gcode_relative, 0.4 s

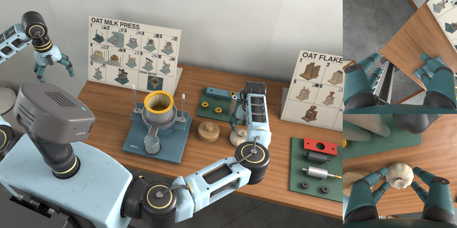R 579 -363 62, 0 0 -100, -5 -100 0, 50, tips 18 -32 131, 19 35 132, -19 33 131, -19 -32 131. L 401 329 271, 0 0 -100, 79 -61 0, 84, tips 18 50 131, 19 -50 131, -19 -50 131, -19 50 131. Base. Camera -166 -380 1083, 55 24 -80, 38 -92 -2

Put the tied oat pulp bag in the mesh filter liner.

T1 G91 G1 X0.0 Y0.0 Z0.0 A0.0 B0.0 C0.0 S35.8
T1 M100 (thumb) 0.0 4.1 -1.0
T1 M100 (index) 0.0 -2.5 -0.9
T1 M100 (middle) 0.0 -4.9 -1.0
T1 M100 (ring) 0.0 4.6 -1.0
T2 G91 G1 X0.0 Y0.0 Z0.0 A0.0 B0.0 C0.0 S83.4
